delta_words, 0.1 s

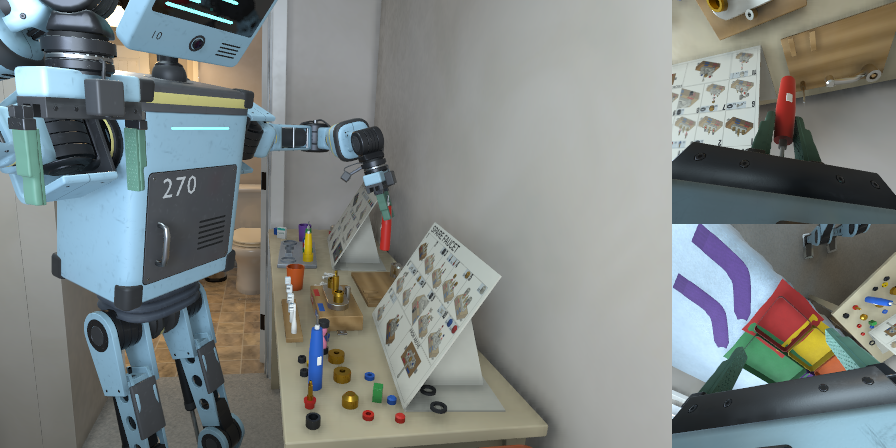R -269 85 512, 0 100 0, 46 0 89, 110. L 154 252 1252, 32 94 -12, 35 0 94, 25. Base. Camera 1317, 1 22 98, 100 -4 0

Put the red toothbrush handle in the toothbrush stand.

R right 0 L left 4 away 55 ccw 2 close 25 B500500500
